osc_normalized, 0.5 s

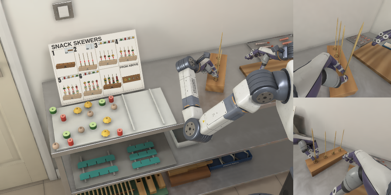R 467 117 153, -1 48 -88, 95 28 14, 96, tips 15 -12 123, 21 106 124, 4 106 125, -13 107 122, -28 104 102. L 489 285 86, -11 -70 -71, -98 18 -2, 0, tips 17 -37 125, 16 -57 126, 7 -45 62, -10 -43 56, -22 -42 50. Base. Camera -885 645 1261, 72 -1 -69, -2 -100 -1

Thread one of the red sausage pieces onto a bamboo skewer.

[0.000, 0.000, 0.000, 0.000, 0.000, 0.000, -1.00, 0.000, 0.000, 0.000, 0.000, 0.000, 0.000, 0.000, 0.000, 0.000, 0.000, 0.000, 0.000, 0.000, 0.000, 0.000, -0.003, 0.008, -0.109, 0.000, 0.000, 0.000, 0.99, -0.011, 0.002, -0.002, 0.000, 0.000, 0.000, 0.000, 0.000, 0.000, 0.000, 0.000, 0.000, 0.000, 0.000, 0.000, 0.000, 0.000, 0.000]
